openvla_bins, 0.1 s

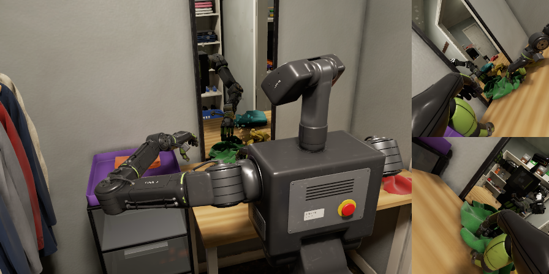R 180 135 1565, -19 72 66, -58 -63 52, 32, tips 16 26 123, 21 72 125, 4 75 125, -13 73 122, -27 75 109. L -61 59 1306, 30 61 74, -39 78 -48, 60, tips 15 -9 124, 21 -84 125, 4 -84 125, -12 -85 122, -27 -87 109. Base. Camera 1580, -6 -92 -40

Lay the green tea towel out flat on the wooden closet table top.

128 128 128 128 128 128 55 128 125 129 128 128 128 128 128 128 128 128 128 128 128 128 128 128 128 128 128 128 159 128 128 128 128 128 128 128 128 128 128 128 128 128 128 128 128 128 128
